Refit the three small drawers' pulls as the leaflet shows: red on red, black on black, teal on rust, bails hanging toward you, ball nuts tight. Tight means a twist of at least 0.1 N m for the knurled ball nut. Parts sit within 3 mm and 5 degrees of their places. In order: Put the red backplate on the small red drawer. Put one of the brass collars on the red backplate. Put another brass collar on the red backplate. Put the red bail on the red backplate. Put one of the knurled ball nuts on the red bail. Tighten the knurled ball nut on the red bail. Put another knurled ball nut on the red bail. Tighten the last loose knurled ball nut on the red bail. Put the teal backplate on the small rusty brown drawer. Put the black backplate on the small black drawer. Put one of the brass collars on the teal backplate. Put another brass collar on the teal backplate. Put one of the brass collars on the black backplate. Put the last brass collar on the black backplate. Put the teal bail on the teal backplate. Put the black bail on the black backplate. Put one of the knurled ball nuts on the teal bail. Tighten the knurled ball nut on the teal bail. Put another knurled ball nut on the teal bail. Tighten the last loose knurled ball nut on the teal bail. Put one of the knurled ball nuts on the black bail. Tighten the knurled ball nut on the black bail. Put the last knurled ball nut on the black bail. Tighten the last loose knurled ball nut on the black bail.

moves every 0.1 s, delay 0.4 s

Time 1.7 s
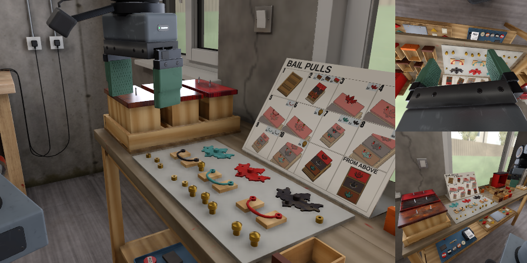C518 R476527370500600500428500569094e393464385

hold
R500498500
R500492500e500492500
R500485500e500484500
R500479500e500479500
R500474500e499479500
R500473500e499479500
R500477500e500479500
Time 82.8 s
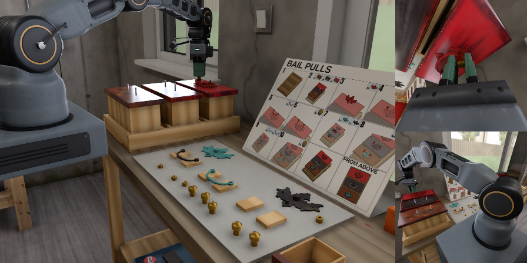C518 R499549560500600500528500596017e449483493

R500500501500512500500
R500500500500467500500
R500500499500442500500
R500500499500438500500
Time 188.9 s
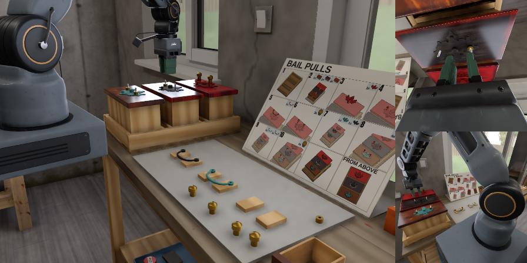C518 R473543536501600500449500586025e432450475

R533503444
R532504445
R531507446
R531511447499501500500
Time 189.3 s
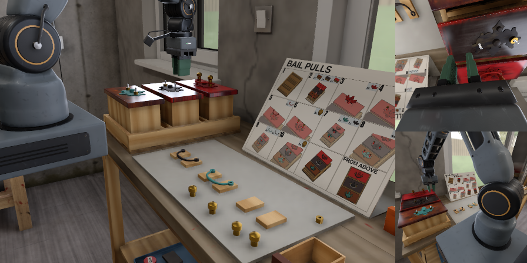C518 R484541517500600501450499586022e435445463

R531514447
R531516446
R530517446
R531518445
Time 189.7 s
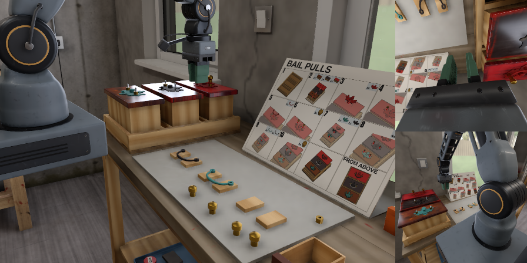C518 R499543490500600501449500586022e439444454

R532518445
R531518447
R530517446500501499500
R531517446
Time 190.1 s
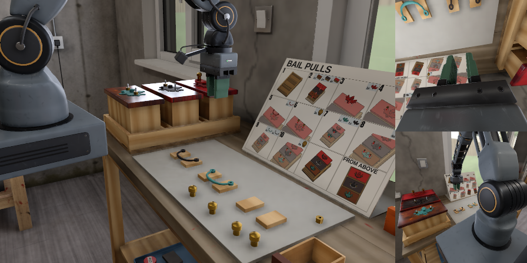C518 R511549468500600500450500587022e448447447

R531518446
R532518446499500500500
R531517446
R531517446
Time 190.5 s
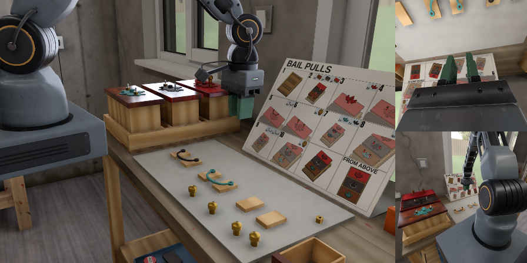C518 R522556448500600500450500587022e458453439

R531518445
R531519445
R529520449500501499500
R524522458
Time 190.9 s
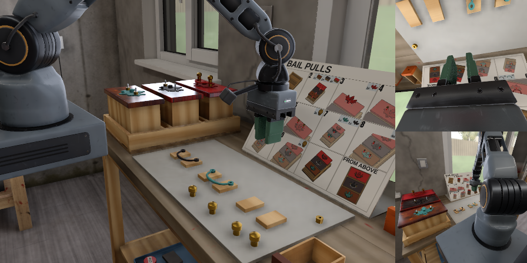C518 R535564422500600500451500587022e467464428

R518524469
R512524482499500500500
R506520492
R503513498
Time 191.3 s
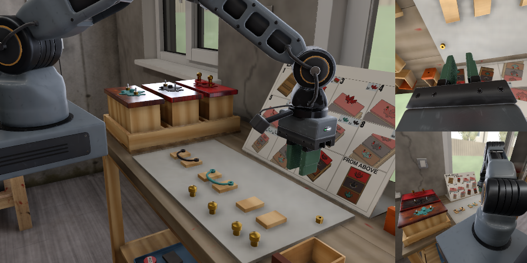C518 R547571399500600501451499587022e475480417

R501506500
hold
hold
hold
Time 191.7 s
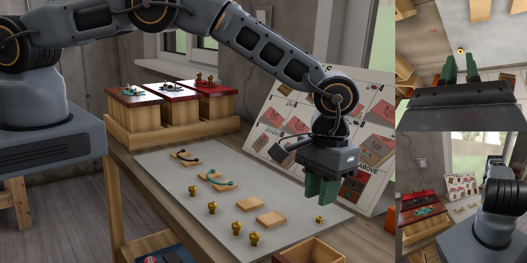C518 R552579390500600500452500588022e479494412

R501503501
R501507501
R501513501
R502515500
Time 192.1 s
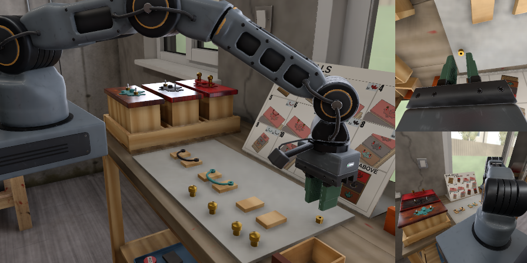C518 R552582390500600500452500588022e479495412

R501517500
R502514500
R501511500
R500506500
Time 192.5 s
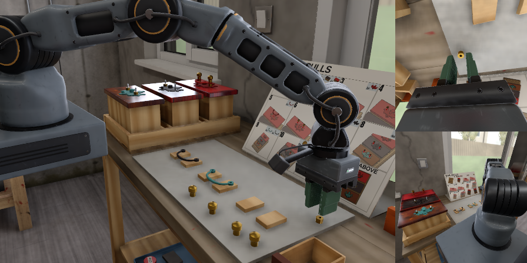C518 R553585390500600500452500588022e480498412

hold
hold
hold
R500500500500500500478
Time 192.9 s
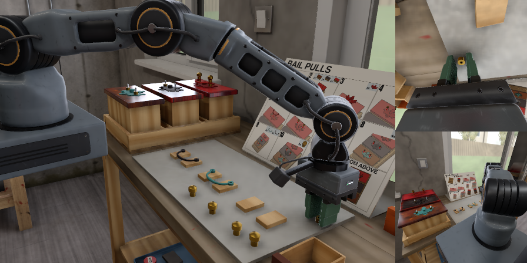C518 R553591390500600500452500588022e480503412

hold
hold
hold
hold
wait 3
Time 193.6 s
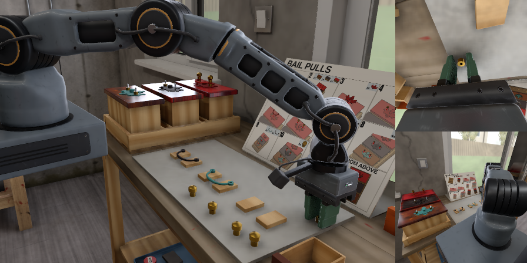C518 R553591390500600500452500588018e480503412

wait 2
R500496500
R500491500
R497482505
R493476512
R487470524
R480470536
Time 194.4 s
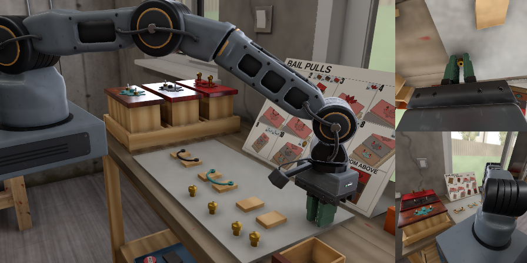C518 R553591390500600500452500588012e480503412

R473472546
R469475552
R468476555
R468477556501499501500
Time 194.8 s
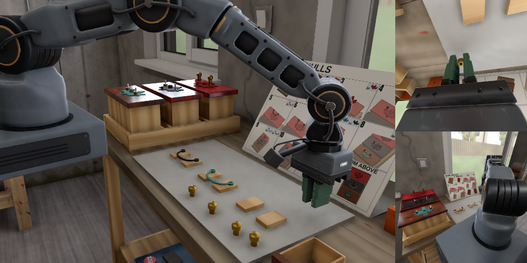C518 R551581395500600500452500588012e479491415

R468479555
R468480555
R469480556
R470479558500499500500
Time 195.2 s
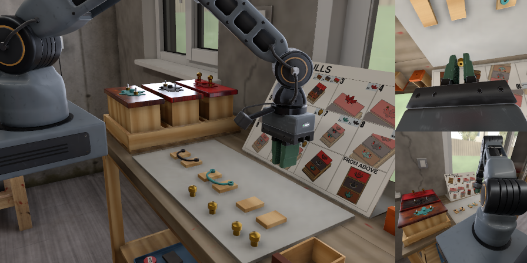C518 R541572413501600500452501588012e471470425

R470479557
R469478556
R469478555
R468477556
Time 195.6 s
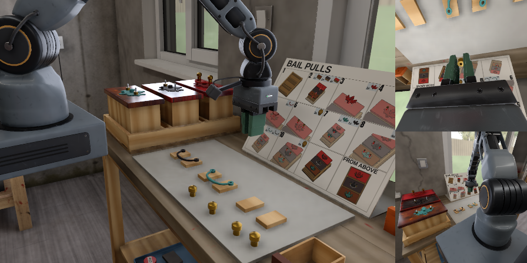C518 R528563436500600500451500587012e462457437

R468477556
R469478555
R468481555500499501500
R466483558
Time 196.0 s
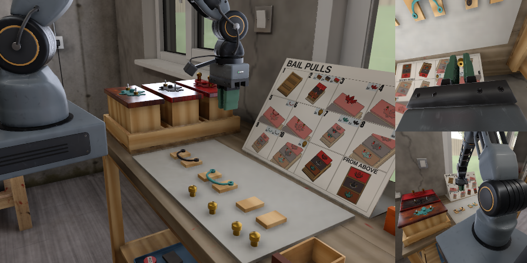C518 R514553463501600500450501587012e450448446

R466487559
R467491560
R469495559501499500500
R471497556
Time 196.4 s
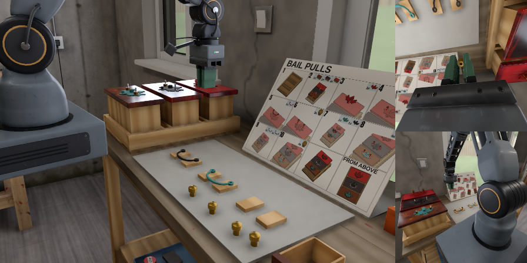C518 R502545483501600500450501587012e440444453

R474501548
R480507538
R488511525
R495512513
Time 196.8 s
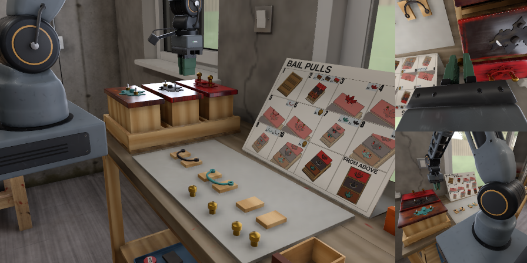C518 R487540510501600499449501586012e435444461

R499511504
R500508500
R500506499
hold
